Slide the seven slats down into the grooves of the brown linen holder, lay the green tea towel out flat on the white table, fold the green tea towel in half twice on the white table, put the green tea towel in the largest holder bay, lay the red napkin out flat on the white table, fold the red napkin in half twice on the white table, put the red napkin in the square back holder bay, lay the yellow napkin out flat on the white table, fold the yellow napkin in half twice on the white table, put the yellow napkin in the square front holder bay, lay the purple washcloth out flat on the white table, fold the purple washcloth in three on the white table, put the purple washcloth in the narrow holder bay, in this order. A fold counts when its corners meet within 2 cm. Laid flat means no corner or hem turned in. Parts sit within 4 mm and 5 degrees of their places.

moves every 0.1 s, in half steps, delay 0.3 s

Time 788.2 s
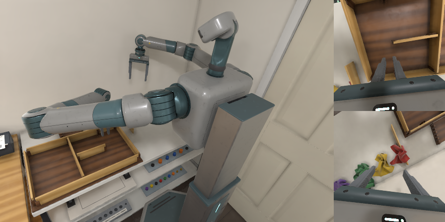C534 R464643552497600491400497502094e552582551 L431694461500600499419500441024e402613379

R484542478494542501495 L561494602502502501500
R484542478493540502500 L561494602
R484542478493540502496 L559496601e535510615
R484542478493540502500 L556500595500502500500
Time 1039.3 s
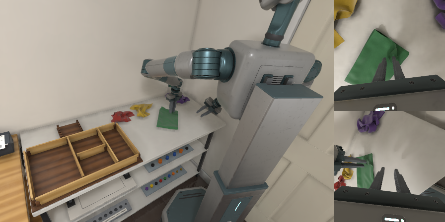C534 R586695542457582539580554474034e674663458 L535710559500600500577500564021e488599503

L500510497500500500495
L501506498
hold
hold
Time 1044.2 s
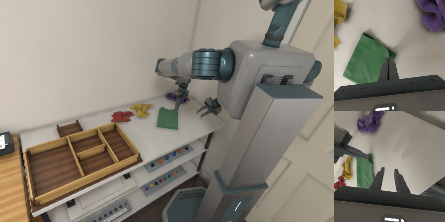C534 R586695542457582539580554474034e674663458 L545708568488599491576515563002e508599514

L510512507495500506500
L508510506495500506500
L506506505
L503502502499500504500
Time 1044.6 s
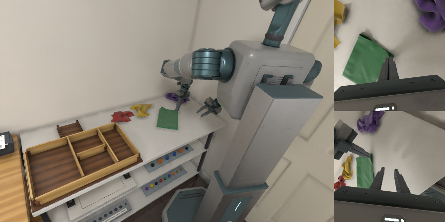C534 R587695542457582539580554474034e674663458 L546710569484598488575520563002e517601516

L503500500
hold
hold
hold
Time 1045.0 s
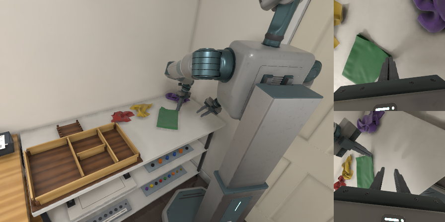C534 R587695542457582539580554474034e674663458 L548712571481597486575524562002e523603517

hold
L501498498501502498515
L501498498502502497508
L502498501504500495500
L502496501505500494506
L504498501505500494500
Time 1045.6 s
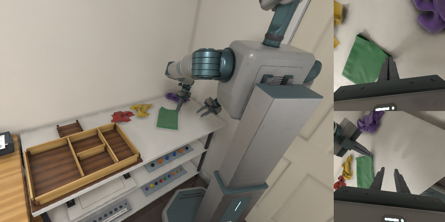C534 R587695542457582539580554474034e674663458 L548712571481597486575524562015e524603517

L506498502506500492507
L508498503506500492500
L509498504507500490500
L512502507510500487500
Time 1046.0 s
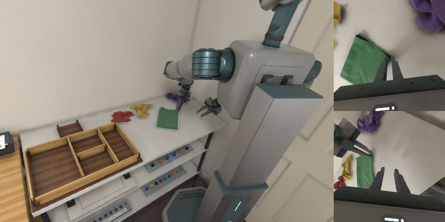C534 R587695542457582539580554474034e674663458 L548712571484598488576520562015e521603516

L517504511512500484500
L517502511512500484500
L517498511511500486504
L517492511508500489500
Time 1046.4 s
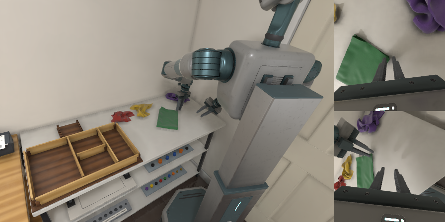C534 R587695542457582539580554474034e674663458 L550712572489599492577513563020e518603515

L513486510506498492495
L504478505504494495500
L493470500502488497497e479480501
L482462494501482498500
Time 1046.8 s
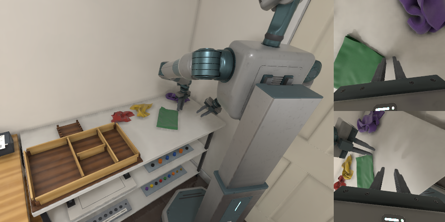C534 R586695542457582539580554474034e674663458 L552712575497600499577503563024e513603513

L473458489501476498496
L468456489501474498500
L465458486498474499500
L457464484498470499500
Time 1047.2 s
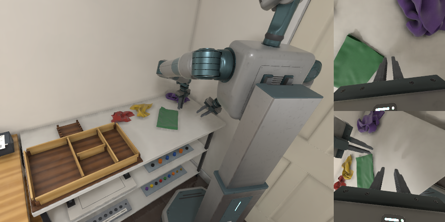C534 R587695542457582539580554474034e674663458 L552708575499600500574500568016e509601513

L447472484500466500496
L435484486500462500500
L428490485500460500500
L424494485500460500500e455492476
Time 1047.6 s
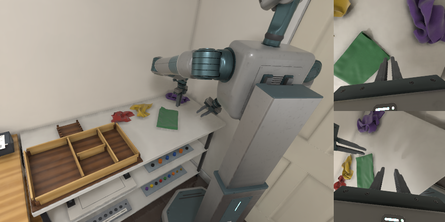C534 R586695542457582539580554474034e674663458 L546701574500600501562500578012e501597511

L425494483500460500493e455492476
L425494483500460500500e457492474
L428494483500460500500e459496474
L437496487500464500500e467498477
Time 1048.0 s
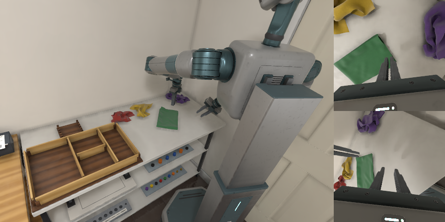C534 R586695542457582539580554474034e674663458 L536699572500600501545499589007e492595507

L452496491500472500500
L472498494
L487496497499492502500
hold
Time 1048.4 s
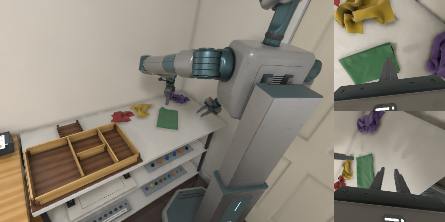C534 R586695542457582539580554474034e674662458 L522699569500600501521499598000e484593502

hold
L501498498500500500500
hold
hold
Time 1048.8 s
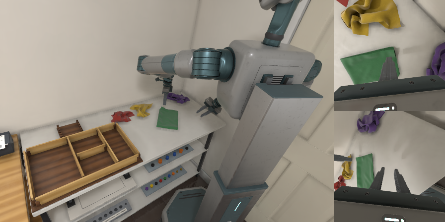C534 R586695542457582539580554474034e674662458 L519699568500600500514500599000e483593501

L497506500500498500500
L493514502500496500500
L488528506500494500500
L484538511501492498500
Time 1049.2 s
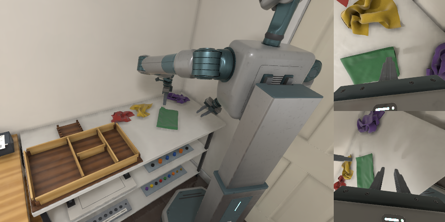C534 R586695542457582539580554474034e674662458 L519699568500600500514500599000e483593501

L486540512
L490538510502494501500
L496530509
L500526507502498501500
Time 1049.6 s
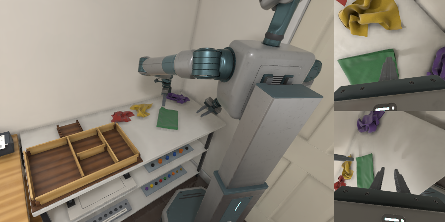C534 R586695542457582539580554474034e674662458 L517703570500600500511500599000e484596501

L501522506
L502520504
L502518504
L500516503
